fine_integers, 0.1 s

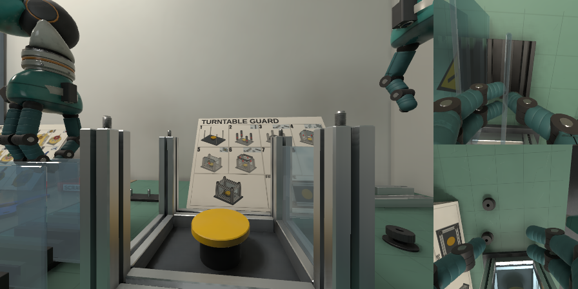R 420 -273 240, 0 -1 -100, -100 0 0, 43, tips 0 -30 145, 12 30 146, -12 30 147. L 409 313 141, 0 -1 -100, 100 0 0, 0, tips 0 8 145, 12 -8 146, -12 -8 146. Base. Head 6 0. Camera 190 9 172, 100 10 0, 10 -100 0
42017,-27324,24034,22159,-22149,33,4327,0,-3040,14504,1152,2961,14622,-1151,3034,14685,40903,31327,14099,22110,22202,-21,0,0,803,14519,1152,-843,14642,-1151,-828,14636,0,0,0,974,18

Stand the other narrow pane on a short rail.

42014,-27327,24038,22160,-22150,34,4381,0,-3049,14500,1152,2971,14615,-1151,3043,14679,40903,31327,14899,22109,22199,-16,36,0,-1701,13042,1151,1058,13651,-1151,1268,13634,6,1,2,967,20
